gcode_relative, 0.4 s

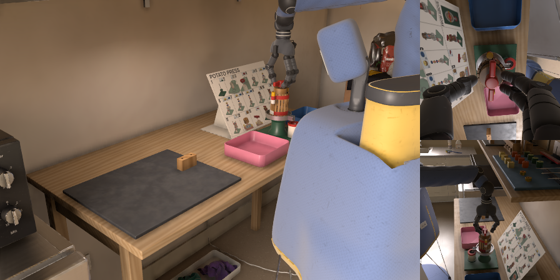R 651 -189 246, 0 0 -100, -98 -22 0, 47, tips 0 -37 176, 15 32 178, -15 32 178. Base. Camera -702 816 645, 83 -41 -37, -45 -90 0

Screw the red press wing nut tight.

G91 G1 X0.0 Y0.0 Z0.0 A0.0 B0.0 C0.0 S32.4
M100 (thumb) 0.0 5.9 0.0
M100 (index) 0.0 -5.8 -0.1
M100 (middle) 0.0 -5.8 -0.1
